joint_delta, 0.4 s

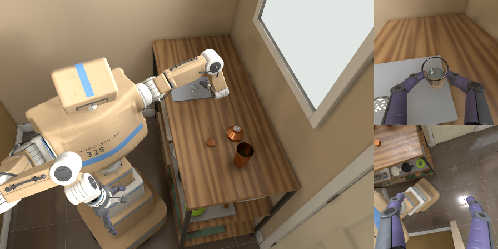R joints 135 24 -93 91 -84 40 -148, 385 -127 1216, 11 28 -95, 70 -71 -13, 126, tips 0 -74 146, 0 74 147. L joints -35 116 -42 100 -59 -9 -20, -46 744 941, -65 48 -59, 60 80 0, 35, tips 0 26 146, 0 -26 146. Torso joints 524. Base. Camera 748 -218 2182, -41 42 -81, 65 76 7

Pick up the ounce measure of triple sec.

R500501500501500500500500 L566564425556530511490485t500484495i500524491 B500500500
